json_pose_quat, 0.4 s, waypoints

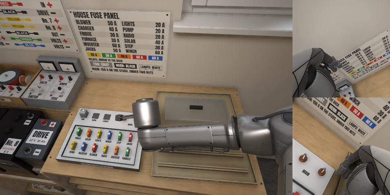R 654 -159 104, 0 0 -100, 100 -7 0, 44, tips 14 21 134, 25 81 135, 7 80 135, -11 44 71. L 688 69 619, 0 0 -100, -100 0 0, 104, tips 9 10 133, 25 -112 135, 7 -113 135, -11 -113 131. Base. Camera 257 -187 711, 65 4 -76, 2 -100 -3
{"right": {"position": [0.654, -0.159, 0.104], "rotation": [0.000, -0.731, -0.682, -0.002], "gripper": 0.044, "thumb": [0.014, 0.021, 0.134], "index": [0.025, 0.081, 0.135], "middle": [0.007, 0.080, 0.135], "ring": [-0.011, 0.044, 0.071]}, "left": {"position": [0.688, 0.069, 0.619], "rotation": [0.000, 0.707, -0.707, -0.001], "gripper": 0.104, "thumb": [0.009, 0.010, 0.133], "index": [0.025, -0.112, 0.135], "middle": [0.007, -0.113, 0.135], "ring": [-0.011, -0.113, 0.131]}, "base": [0.000, 0.000, 0.000]}

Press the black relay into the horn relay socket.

{"right": {"position": [0.640, -0.216, 0.096], "rotation": [0.001, -0.728, -0.686, -0.001], "thumb": [0.014, 0.020, 0.134], "middle": [0.007, 0.080, 0.136], "ring": [-0.011, 0.043, 0.071]}}
